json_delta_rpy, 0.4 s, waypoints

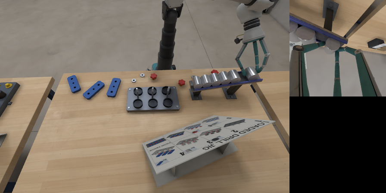R 709 169 189, 74 6 -67, 24 91 35, 28, tips 0 -53 199, 4 0 198, -4 -1 198. Base. Camera 1007 -473 679, -53 12 -84, 26 96 -3

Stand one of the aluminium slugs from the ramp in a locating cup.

{"arm": {"position": {"x": 0.2, "y": 1.0, "z": 0.3}, "rotation": {"roll": -0.1, "pitch": 0.1, "yaw": 0.1}, "grip": 0.30, "thumb": {"thumb_x": 0.0, "thumb_y": 30.3, "thumb_z": -4.1}, "index": {"index_x": -37.2, "index_y": -19.2, "index_z": -21.1}, "middle": {"middle_x": 36.1, "middle_y": -18.0, "middle_z": -20.0}}, "base": {"forward": 0.0, "left": -0.1, "turn_left": 0.0}}
